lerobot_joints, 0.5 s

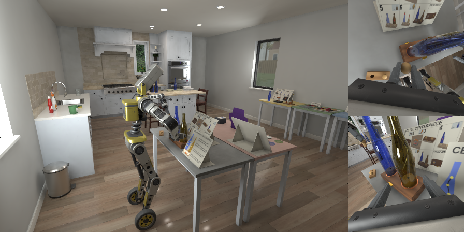R joints 44 79 -100 126 -97 -23 -33, 345 -168 165, 64 71 -29, 74 -67 0, 85. L joints 51 74 -48 126 90 -72 -160, 394 225 275, 25 -40 -88, -49 -84 24, 26. Torso joints 448. Base. Camera -366 -1578 777, 40 88 -26, 91 -42 0
{"right_j1.pos": 43.7, "right_j2.pos": 79.4, "right_j3.pos": -99.9, "right_j4.pos": 126.0, "right_j5.pos": -97.1, "right_j6.pos": -23.0, "right_j7.pos": -32.5, "right_grip.pos": 77, "left_j1.pos": 51.4, "left_j2.pos": 73.8, "left_j3.pos": -47.6, "left_j4.pos": 125.6, "left_j5.pos": 89.7, "left_j6.pos": -71.9, "left_j7.pos": -160.4, "left_grip.pos": 24, "t1.pos": 448.2, "forward.pos": 0.0, "left.pos": 0.0, "turn_left.pos": 0.0}

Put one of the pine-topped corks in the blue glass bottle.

{"right_j1.pos": 43.8, "right_j2.pos": 79.4, "right_j3.pos": -99.9, "right_j4.pos": 126.0, "right_j5.pos": -97.2, "right_j6.pos": -23.0, "right_j7.pos": -32.5, "right_grip.pos": 77, "left_j1.pos": 74.1, "left_j2.pos": 51.2, "left_j3.pos": -45.2, "left_j4.pos": 116.7, "left_j5.pos": 98.7, "left_j6.pos": -96.1, "left_j7.pos": -160.0, "left_grip.pos": 0, "t1.pos": 448.3, "forward.pos": 0.0, "left.pos": 0.0, "turn_left.pos": 0.0}
